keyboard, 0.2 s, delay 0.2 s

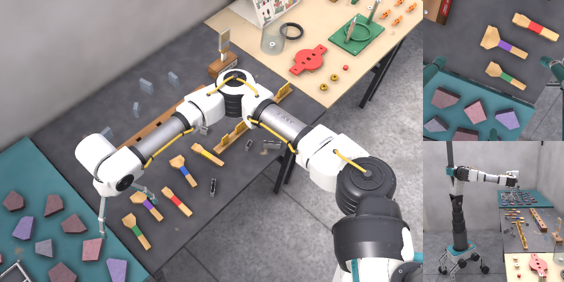R -257 1056 447, 0 100 0, 63 0 -78, 175, tips 0 -97 199, 83 48 200, -83 48 200. Base. Camera 1188, 0 84 54, 100 0 0

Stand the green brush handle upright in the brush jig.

> f15 s1 x4 thumb 0 8 0 index -6 -3 0 middle 6 -3 0
